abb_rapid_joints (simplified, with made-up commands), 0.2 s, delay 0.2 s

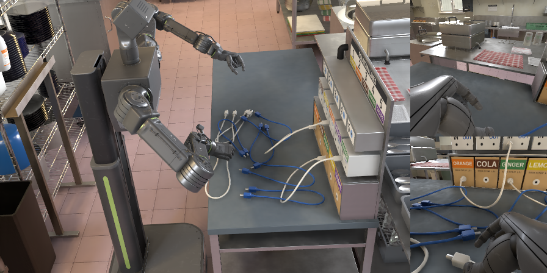R joints 56 41 -108 130 -10 -65 139, 369 -1 42, 11 63 -77, 99 -16 0, 15, tips 13 20 105, 13 59 105, 6 37 62, -8 34 55, -18 33 50. L joints 36 107 -53 135 37 -33 123, 445 355 228, 42 -50 -76, -77 -64 0, 17, tips 13 -19 104, 13 -60 105, 5 -37 62, -8 -34 56, -18 -33 50. Torso joints 723. Base. Camera 410 -1585 1178, -6 83 -55, 100 2 -9
T_ROB_R: MoveAbsJ [55.9,40.7,-107.8,129.8,-10.1,-65.1,138.9], v10, fine, tool0;
T_ROB_R: g_MoveTo 14.8;
T_ROB_R: Set_thumb [12.7,20.4,104.8];
T_ROB_R: Set_index [12.7,58.9,105.3];
T_ROB_R: Set_middle [5.5,36.8,62.0];
T_ROB_R: Set_ring [-8.4,34.2,55.2];
T_ROB_R: Set_little [-18.1,32.8,50.0];
T_ROB_L: MoveAbsJ [36.0,106.7,-52.6,134.7,37.3,-32.8,122.6], v10, fine, tool0;
T_ROB_L: g_MoveTo 17.1;
T_ROB_L: Set_thumb [12.8,-18.6,104.4];
T_ROB_L: Set_index [12.9,-59.9,105.4];
T_ROB_L: Set_middle [5.4,-36.8,62.0];
T_ROB_L: Set_ring [-8.3,-34.3,56.1];
T_ROB_L: Set_little [-17.8,-32.8,50.2];
Set_torso [723.3];
Set_base [0.0,0.0,0.0];

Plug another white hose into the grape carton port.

T_ROB_R: MoveAbsJ [53.5,36.6,-108.0,123.1,-12.0,-62.0,139.5], v150, fine, tool0;
T_ROB_R: Set_thumb [12.6,20.4,104.7];
T_ROB_R: Set_index [12.6,59.3,105.3];
T_ROB_R: Set_middle [5.5,36.9,62.1];
T_ROB_R: Set_ring [-8.4,34.2,55.3];
T_ROB_R: Set_little [-17.9,32.8,50.1];
T_ROB_L: MoveAbsJ [36.0,106.7,-52.7,134.6,37.1,-32.8,122.7], v10, fine, tool0;
T_ROB_L: Set_thumb [12.7,-18.8,104.3];
T_ROB_L: Set_index [12.7,-59.0,105.4];
T_ROB_L: Set_middle [5.3,-36.9,61.9];
T_ROB_L: Set_ring [-8.3,-34.2,56.2];
T_ROB_L: Set_little [-17.7,-32.8,51.0];
Set_base [0.0,0.1,0.0];
